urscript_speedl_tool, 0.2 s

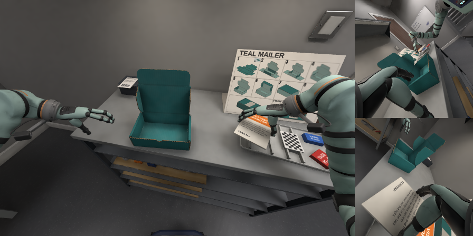R 288 336 285, 0 100 0, -78 0 62, 81, tips 14 -19 99, 17 94 101, 3 94 103. L -279 325 276, 36 93 10, -89 38 -25, 81, tips 13 10 103, 18 -90 104, 3 -90 105. Base. Head 0 31. Camera 1269, 0 71 70, 100 0 0

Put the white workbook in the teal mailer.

speedl(in_tool([0.109, 0.070, -0.016, 0.02, -0.02, 0.47]), a=5) # right
rq_move(1) # right
set_thumb([0.000, 0.000, 0.000]) # right
set_index([0.000, 0.000, 0.000]) # right
set_middle([0.000, 0.000, 0.000]) # right
speedl(in_tool([0.000, 0.000, 0.000, 0.00, 0.00, 0.00]), a=5) # left
rq_move(0) # left
set_thumb([0.000, 0.000, 0.000]) # left
set_index([0.000, 0.000, 0.000]) # left
set_middle([0.000, 0.000, 0.000]) # left
set_base([0.000, 0.000, 0.00])
set_head([0.00, 0.00])
